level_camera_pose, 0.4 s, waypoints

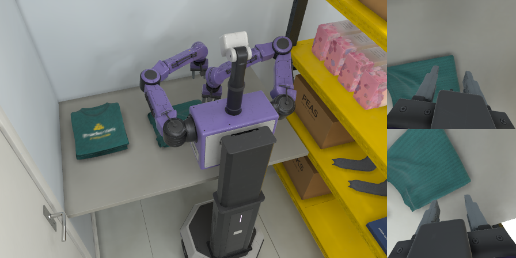R 78 1201 1244, -10 99 11, 99 11 -2, 51. L 29 1202 1472, 1 97 24, 100 0 -1, 50. Base. Camera 1423, 0 75 67, 100 0 0
R520800561490599511599511498051 L507800618501597524600500499050 B500500500

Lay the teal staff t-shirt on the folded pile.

B500500418
